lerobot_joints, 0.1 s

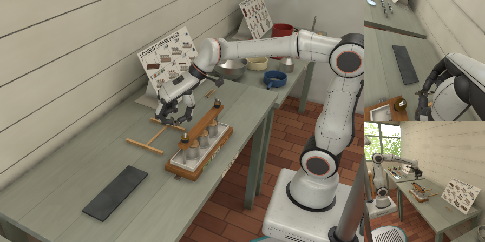R joints 4 -7 113 19 57 -76, 558 76 1035, 3 2 -100, 78 63 4, 6, tips 24 46 154, 26 83 156, 9 64 89, -15 61 79, -31 59 72. Torso joints 419. Camera 95 1032 1772, 34 -75 -56, -91 -41 0
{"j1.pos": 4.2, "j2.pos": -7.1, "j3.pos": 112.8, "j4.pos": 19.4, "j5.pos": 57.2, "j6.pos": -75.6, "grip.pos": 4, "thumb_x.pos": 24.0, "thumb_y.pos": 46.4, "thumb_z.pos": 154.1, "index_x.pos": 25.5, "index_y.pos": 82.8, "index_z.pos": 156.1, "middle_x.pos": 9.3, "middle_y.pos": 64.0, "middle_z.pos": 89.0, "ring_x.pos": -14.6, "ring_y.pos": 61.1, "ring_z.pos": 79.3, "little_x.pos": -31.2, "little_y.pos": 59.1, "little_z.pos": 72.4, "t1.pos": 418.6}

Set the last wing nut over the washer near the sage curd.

{"j1.pos": 4.6, "j2.pos": -12.2, "j3.pos": 117.9, "j4.pos": 18.4, "j5.pos": 58.2, "j6.pos": -74.8, "grip.pos": 0, "thumb_x.pos": 24.7, "thumb_y.pos": 53.8, "thumb_z.pos": 151.3, "index_x.pos": 26.8, "index_y.pos": 75.9, "index_z.pos": 153.1, "middle_x.pos": 9.3, "middle_y.pos": 64.0, "middle_z.pos": 88.9, "ring_x.pos": -14.9, "ring_y.pos": 61.6, "ring_z.pos": 78.8, "little_x.pos": -30.6, "little_y.pos": 59.0, "little_z.pos": 72.5, "t1.pos": 418.7}
